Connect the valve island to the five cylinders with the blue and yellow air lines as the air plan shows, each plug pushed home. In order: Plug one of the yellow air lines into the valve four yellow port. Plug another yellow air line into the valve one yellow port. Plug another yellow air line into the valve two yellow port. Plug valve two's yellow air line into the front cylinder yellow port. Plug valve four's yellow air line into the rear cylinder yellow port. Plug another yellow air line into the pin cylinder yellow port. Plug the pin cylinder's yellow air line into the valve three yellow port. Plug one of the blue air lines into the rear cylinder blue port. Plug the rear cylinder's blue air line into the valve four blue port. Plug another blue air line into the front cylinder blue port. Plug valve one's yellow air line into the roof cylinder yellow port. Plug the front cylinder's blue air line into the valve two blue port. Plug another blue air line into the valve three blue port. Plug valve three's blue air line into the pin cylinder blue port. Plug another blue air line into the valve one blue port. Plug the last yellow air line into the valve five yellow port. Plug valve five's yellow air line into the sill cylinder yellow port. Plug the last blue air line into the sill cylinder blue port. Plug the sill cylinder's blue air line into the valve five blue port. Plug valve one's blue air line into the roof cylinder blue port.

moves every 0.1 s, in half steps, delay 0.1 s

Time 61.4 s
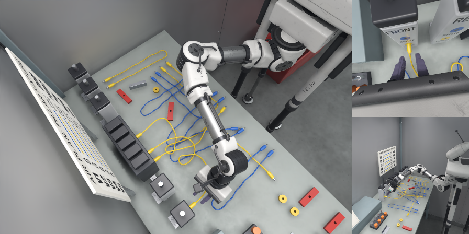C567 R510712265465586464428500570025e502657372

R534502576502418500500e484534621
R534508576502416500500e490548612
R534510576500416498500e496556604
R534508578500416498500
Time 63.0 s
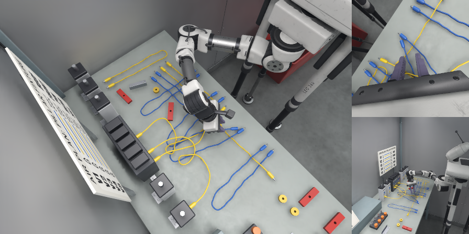C567 R535715333550587500501499400025e501688420

R519508587500416498500e507410520
R516516585502418498500e520324535
R514530583502424500500e523352523
R511546563500440500500e516440509
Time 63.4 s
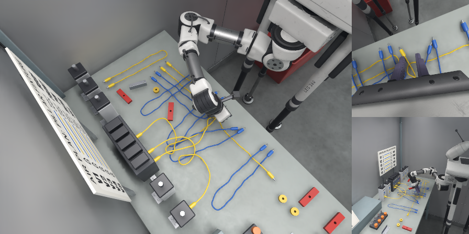C567 R539717351541587528557500418025e503670424

R502550532500466500500e506470500
R501542514e502482494
R500520504500498500500e502488496
R500504500e500498500
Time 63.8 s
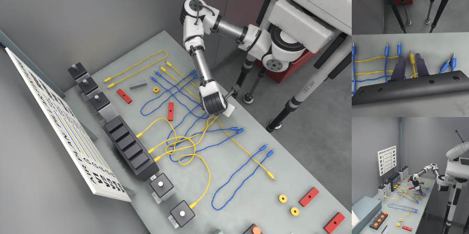C567 R540727360531586539578500438025e505661424

hold
hold
R500516498500500500503
R500530498500502500500
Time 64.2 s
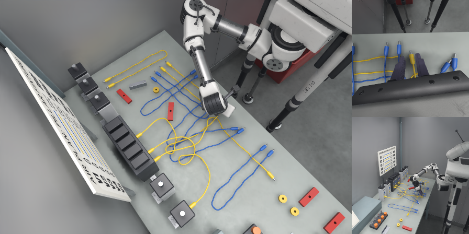C567 R540727360531587539578500438025e505661425

R498538498
R498538498500502500500e494518494
R500536498500502500496e496510494
R500530498500500500471e496510496
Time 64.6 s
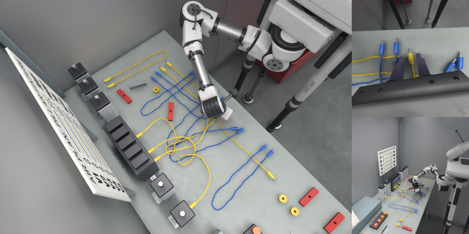C567 R540735360532586539577500437028e504666423

R500516498e496510498
hold
R500500500
R500496500
